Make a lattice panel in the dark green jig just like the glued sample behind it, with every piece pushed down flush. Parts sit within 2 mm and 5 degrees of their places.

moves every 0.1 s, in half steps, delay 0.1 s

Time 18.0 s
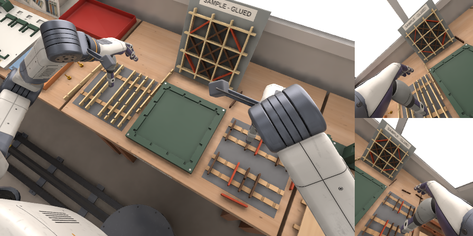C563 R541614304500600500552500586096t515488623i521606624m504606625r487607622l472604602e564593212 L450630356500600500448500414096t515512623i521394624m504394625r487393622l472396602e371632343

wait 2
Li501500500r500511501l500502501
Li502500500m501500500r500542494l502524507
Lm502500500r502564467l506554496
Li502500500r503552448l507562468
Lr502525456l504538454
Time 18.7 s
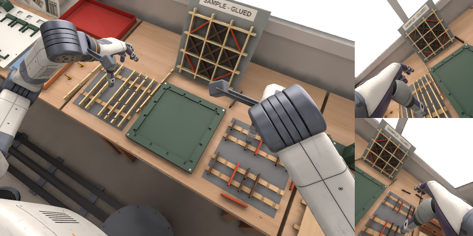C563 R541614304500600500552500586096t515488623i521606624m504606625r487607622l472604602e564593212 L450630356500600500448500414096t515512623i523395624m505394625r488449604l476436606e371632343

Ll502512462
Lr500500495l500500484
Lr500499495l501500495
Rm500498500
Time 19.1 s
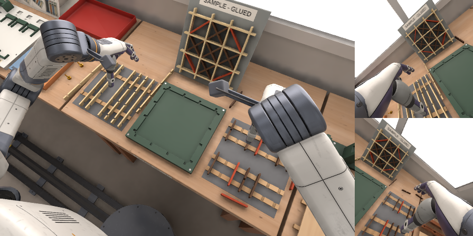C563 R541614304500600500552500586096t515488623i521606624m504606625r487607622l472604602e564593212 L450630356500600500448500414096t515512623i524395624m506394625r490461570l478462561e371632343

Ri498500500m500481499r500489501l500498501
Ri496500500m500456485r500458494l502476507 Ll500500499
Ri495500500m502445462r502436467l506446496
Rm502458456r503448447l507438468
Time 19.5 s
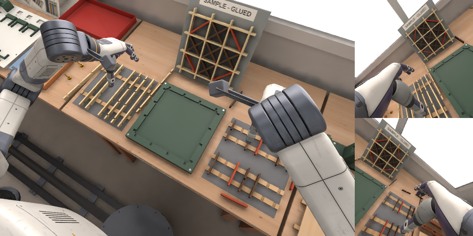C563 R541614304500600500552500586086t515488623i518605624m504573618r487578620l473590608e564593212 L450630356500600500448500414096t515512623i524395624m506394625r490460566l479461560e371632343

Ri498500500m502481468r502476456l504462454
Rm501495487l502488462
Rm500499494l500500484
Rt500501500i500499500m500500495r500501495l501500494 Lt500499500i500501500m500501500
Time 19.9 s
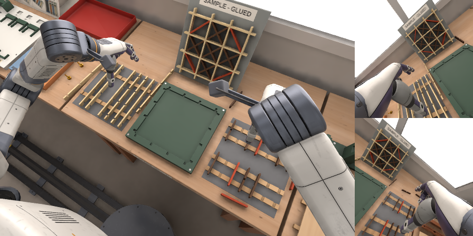C563 R541614304500600500552500586072t515488623i516605624m506543579r490540571l478539563e564593212 L450630356500600500448500414096t515512623i524395624m506394625r490460566l479461560e371632343

R504506498500498500500t500511501i500489501 L498508502500502500500t500488501i500515501m500512500e486496499
R508516497500494500500t500514501i500488501 L496520504500506500500e468492496
R512524495500486500500t500515501i500485501r500500499 L492530505500518500500t500486501i500513500m500512500e451496490
R514528495500476500500t500513500i500486500 L490540505502534498500t500488500i500511500m500512500
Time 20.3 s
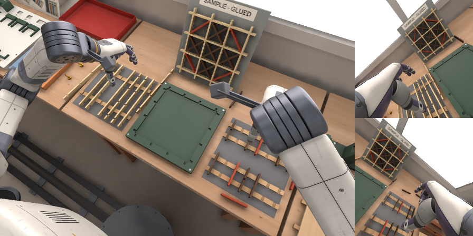C563 R542616304500600500549500587054t515499624i516594625m506543574r490540566l479539559e564595210 L449633356500600500446500416080t515501624i524409625m506405625r490460566l479461560e366631342

R516530495500468500500t500513500i500487500 L487546507502548498500t500487500i500512500m500512500
R516528495500462500500t500513500i500488500 L487550507502556496500t500487500i500512500m500512500
R516530495500460500500t500512500i500488500 L487550509502560496500t500488500i500512500m500512500e448530468
R516530495500460500500t500510500i500488500 L485552509502560496500t500490500i500512500m500512500e454530468
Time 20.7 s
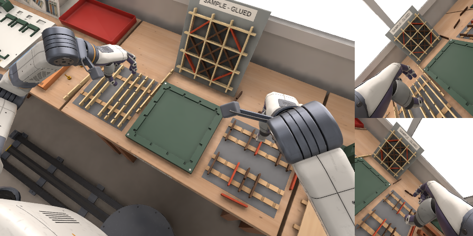C563 R545622303500600500529500596031t515515624i516578625m506543574r490540566l479539559e565600204 L447642358501600501422502438051t515486624i524422625m506419625r490460566l479461560e354636337

R514530495502460500500t500509500i500488500 L487552509500560496500t500491500i500512500m500512500
R516530495502460502500t500509500i500490500 L485552511500560496500t500491500i500511500m500512500
R516530495500458502500t500509500i499495500 L487552509500562496500t500490500i500506500m500507500
R516530495500458500500t500501499i500497499 L487552509502562496500t500491500i500503500m500505500
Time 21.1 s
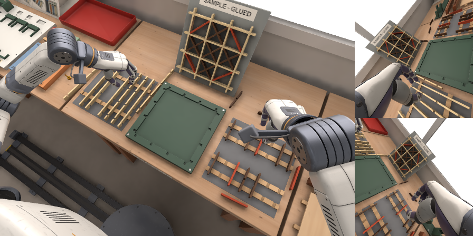C563 R548628302500600500502500600013t515526625i516564626m506543574r490540566l479539559e565604200 L444652360504600501403504474025t515475625i524437626m506434626r490460566l479461560e348640332

R514530495500460500500t500508498i501490497m500500499r500500498l500501499 L489552509500560498500t500496500i500501500m500504500
R516530495500460500500t500502499i500496499m500501500r500500499l500501500 L489552509500560498500t500499499i500502499m500502499
R516528495500460500500t501510498i501491498m500500498r500500498l500500499e500510498 L489552507500560498500t500493498i499505499m500505498r500500498l500499499
R517530493500458500500t501515496i502488496m500500497r500500497l500500497e500506502 L491550507500556496500t500499500i499500500m500501500r500499500l501500500
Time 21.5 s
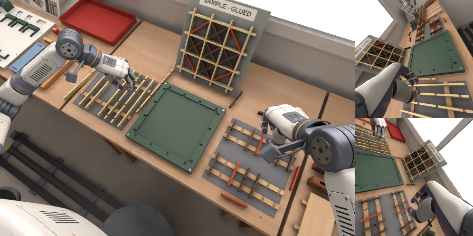C563 R551633300500600500474500597004t515532623i516557624m506544573r490540565l479540559e565607199 L442662361506600499401506515015t515469624i524439625m506438625r490460566l479461560e350643332

R517530493500458500500t499497501i499505501m500500501r500500501l500499501 L494544506500550498500i500499501
R516532495500460500500t499494503i498510503l500500502 L494540504500542498500r500500501l500500501
R516530495500460500500r500500502l500500502 L496534502500530498500
R514530495500460500500t500497501r500500501 L498532502500518500500
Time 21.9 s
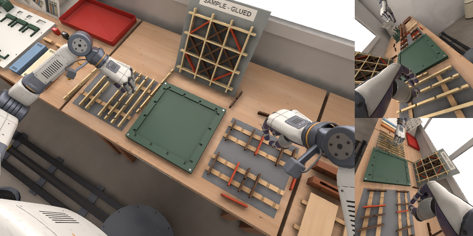C563 R554639299500600500449500586004t515533624i516560625m506544574r490540566l478539559e566609201 L441671362507600497411508546013t515468624i524439626m506439625r490460566l479461560e355646332

R514528495500460500500l501500500 L500526500
R514528495500460500500i500501500 L500518500500504500500
R514528495500462500500
R514526495500466500500
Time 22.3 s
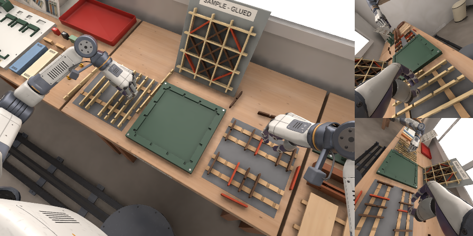C563 R557645298500600500427500569007t515531624i515562625m506544574r490540566l479539559e566612206 L441675362507600496414508551014t515468624i524439626m506439625r490460566l478461560e356647332

R512524497500470500500 L500500500
R512522495500476500500
R510522495498484500500
R510518497498490500500
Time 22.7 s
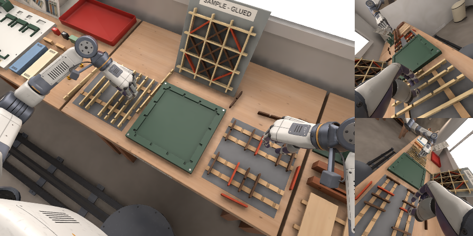C563 R560650297500600500416499554007t515531624i516562625m506544574r490540566l479539559e565614209 L441675362507600496414508551014t515468624i524439626m506439625r490460566l478461560e356647332

R508514499
hold
hold
hold
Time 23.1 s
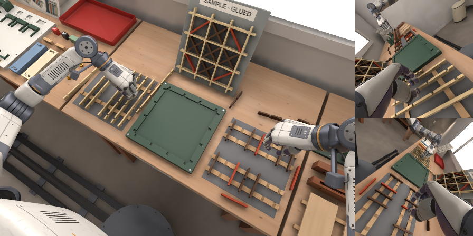C563 R561652297500600500414500551007t515531624i516562625m506544574r490540566l479539559e565614210 L441675362507600496414508551014t515468624i524439626m506439625r490460566l478461560e356647332

L502504500
L506508502500498502500
L506514502
L502516500
L500520500
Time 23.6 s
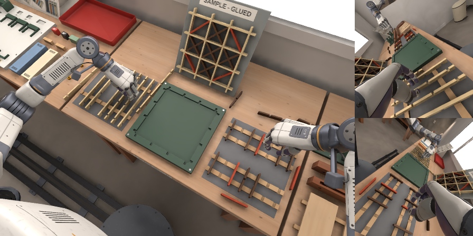C563 R561652297500600500414500551007t515531624i516562625m506544574r490540566l479539559e565614210 L442677363506600496414507550014t515468624i524439626m506439625r490460566l478461560e357648332

L500520500
L500516500
L500510500
hold
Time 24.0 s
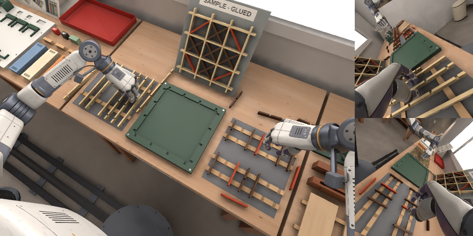C563 R561652297500600500414500551007t515531624i516562625m506544574r490540566l479539559e565614210 L442681362506600496414507550014t515468624i524439626m506439625r490460566l478461560e356649331

hold
hold
Lt500495500i500506500m500505500
hold
Lt500495500i500507499m500505500
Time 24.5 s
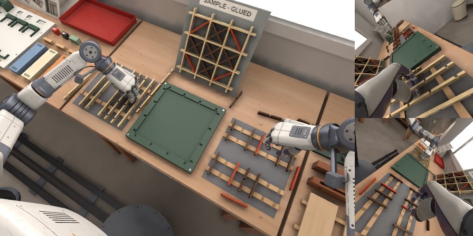C563 R561652297500600500414500551007t515531624i516562625m506544574r490540566l479539559e565614210 L442681362506600496414507550007t515465624i524443626m506443625r490460566l478461560e356649331

Lt500495500i500507499m500505500
Lt499500500i500502500m500505500
Lt500498499i499502499m500501499
Lt501489496i498505497m500503497r500500498l501500499
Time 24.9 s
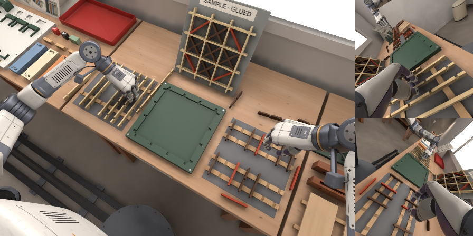C563 R561652297500600500414500551007t515531624i516562625m506544574r490540566l479539559e565614210 L442681362506600496414507550004t515465625i524446626m506446626r490460566l478461560e356649331

Lt502480493i498508497m500506496r500500497l501500497
Lt503477491i498510496m500509496
Lm499509496r500500497l501500497
Li497512495m499510495r500500497l501500497
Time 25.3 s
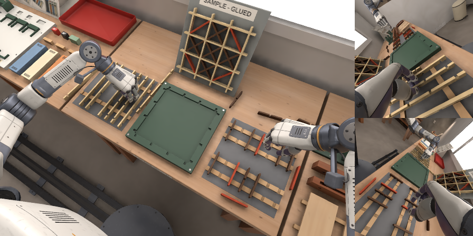C563 R561652297500600500414500551007t515531624i516562625m506544574r490540566l479539559e565614210 L442681362506600496414507550001t515462624i524446626m507446625r490460563l479461557e356649331

Lt502480492
Lr500500497l500500498
Ll500500498
hold
Lr500499498l501501500
hold
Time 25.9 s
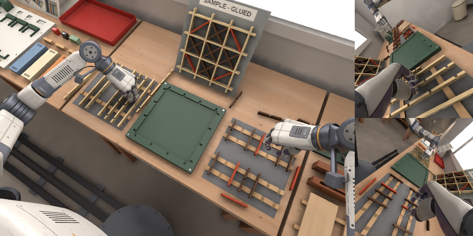C563 R561652297500600500414500551007t515531624i516562625m506544574r490540566l479539559e565614210 L442681362506600496414507550001t515462624i524446626m507446625r490459558l479462554e356649331

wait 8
L500496500
L500490500
L500476500
L504460500500498500500
L520442500500488500500
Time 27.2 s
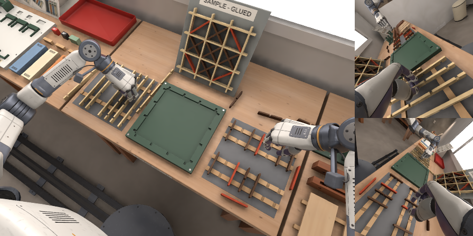C563 R561652297500600500414500551007t515531624i516562625m506544574r490540566l479539559e565614210 L442678362506600496414507550001t515462624i524446625m507446625r490459558l479462554e357648332

L540436497500474500500
L565452495500456500500
L579474494500444500500
L585492494500436500500
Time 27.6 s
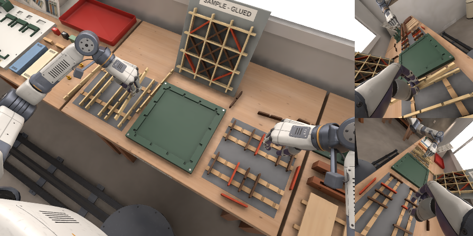C563 R561652297500600500414500551007t515531624i516562625m506544574r490540566l479539559e565614210 L450668362507600498405507531001t515462624i524446625m507446625r490459558l479462554e360647334

L587496495500434500500
L589500495500434500500
L589500495500434500500
L589500493502434500500
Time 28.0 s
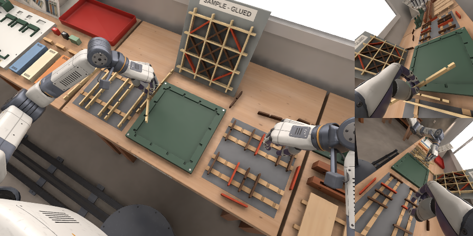C563 R561652297500600500414500551007t515531624i516562625m506544574r490540566l479539559e565614210 L467667361506600500401506488001t515462624i524446625m507446625r490459558l479462554e369649335

L589500493502432500500
L589502495502434500500
L587502495500434500500
L585506494500436500500
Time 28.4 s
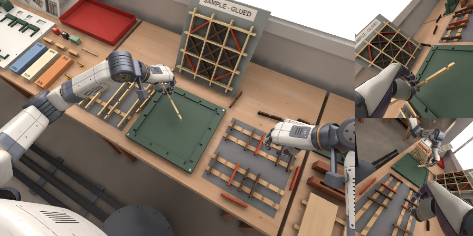C563 R561652297500600500414500551007t515531624i516562625m506544574r490540566l479539559e565614210 L484667359506600503416506446001t515462624i524446625m507446625r490459558l479462554e388652335

L579510496500440502500
L569518495502448502500
L554528496502458502500
L532536496502474500500
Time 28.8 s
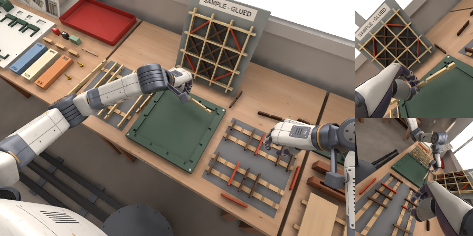C563 R561652297500600500414500551007t515531624i516562625m506544574r490540566l479539559e565614210 L499669358504600504442506418001t515462624i524446625m507446625r490459558l479462554e407653331

L514536499500486500500
L502528500
L500516502
hold
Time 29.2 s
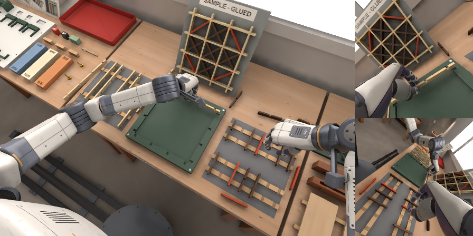C563 R561652297500600500414500551007t515531624i516562625m506544574r490540566l479539559e565614210 L502675358503600504450506413001t515462624i524446625m507446625r490459558l479462554e409655329

hold
hold
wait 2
L498504500
L498506500498498500500
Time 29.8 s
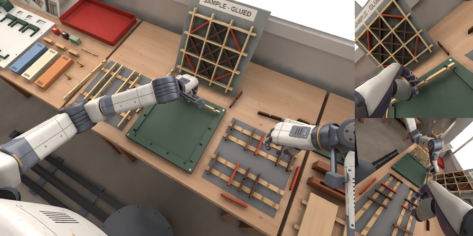C563 R561652297500600500414500551007t515531624i516562625m506544574r490540566l479539559e565614210 L502676358503600505450506413001t515462624i524446625m507446625r490459558l479462554e409655329

L498506500496498500500
L500506500
L500506500498500498500
L500506500
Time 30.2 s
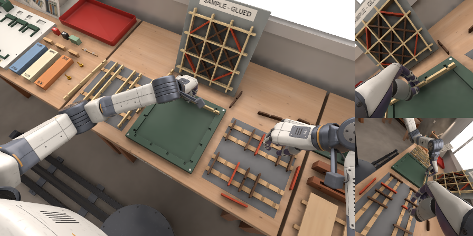C563 R561652297500600500414500551007t515531624i516562625m506544574r490540566l479539559e565614210 L502677358504600503451504413001t515462624i524446625m507446625r490459558l479462554e408656328

L500506500
L500506500
L500508500
L500508500
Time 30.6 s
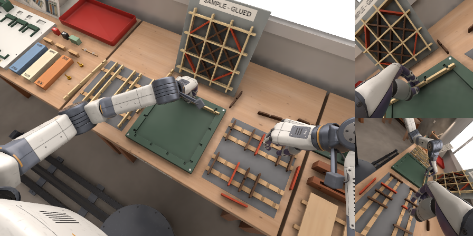C563 R561652297500600500414500551007t515531624i516562625m506544574r490540566l479539559e565614210 L502678358504600503451504413001t515462624i524446625m507446625r490459558l479462554e408656328

hold
hold
R500500500
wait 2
Lt501490497i499506498m499505498
Lt500501500i500501500m500501500
Lt500502500i500498500m500498500
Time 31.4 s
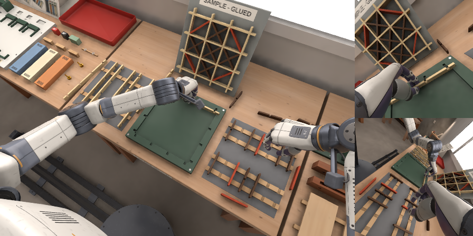C563 R561652297500600500414500551007t515531624i516562625m506544574r490540566l479539559e565614210 L502679358504600503451504413001t515462624i524447626m507446625r490459558l479462554e408657328

Lt500504500i500495500m500496500
Lt500504500i500491500m500493500r500500502l500500501
Lt500504499i500491500r500501503l500500502
Lt500502500i500492500r500500506l500499504
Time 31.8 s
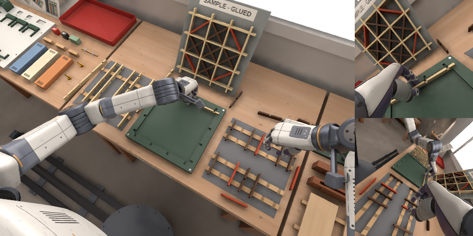C563 R561652297500600500414500551007t515531624i516562625m506544574r490540566l479539559e565614210 L502679358504600503451504413011t515467625i524442625m507442625r490460559l479462554e408657328

Li500495500m500497501
L500498500t500499500i499500500l500500503
L500494500t500499500i500502500m499497501r500500502
L500484502i500503500l500500502
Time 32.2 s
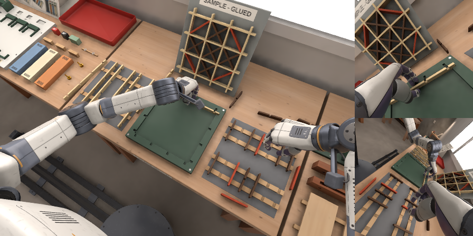C563 R561652297500600500414500551007t515531624i516562625m506544574r490540566l479539559e565614210 L502679358504600503451504413016t515468624i523436625m507439625r490460565l479461558e408657328

L498470506500498500500m499500500
L489460513500484500500m500501500
L478458522500464500500e515478509
L469468532502446500500e520480506
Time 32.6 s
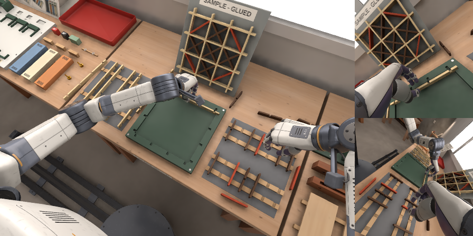C563 R561652297500600500414500551007t515531624i516562625m506544574r490540566l479539559e565614210 L500673359504600503457504410014t515468624i524438625m506438626r490460566l479461560e410654329

L463480539502438502500e524482502
L461494543502434502500
L461498543502434502500
L461500543502436502500
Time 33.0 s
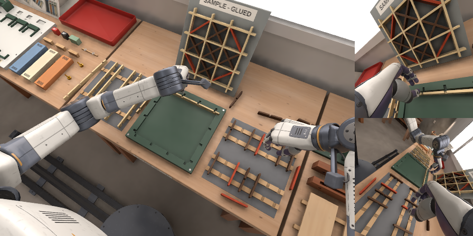C563 R561652297500600500414500551007t515531624i516562625m506544574r490540566l479539559e565614210 L493669367502600505497505400014t515468624i524438625m506438626r490460566l479461560e414651329

L461500543502436502500
L463500539502438502500
L469500534502448502500
L476500528502456502500e517466511
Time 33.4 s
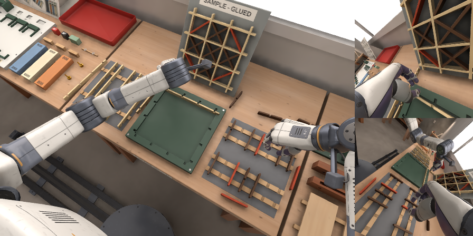C563 R561652297500600500414500551007t515531624i516562625m506544574r490540566l479539559e565614210 L486669376499600506539506408014t515468624i524438625m506438626r490460566l479461560e420648328

L476504528500456502500e499422540
L469506534500450502500e496400548
L463508539500446502500e510412531
L467512536500450502500e524448506
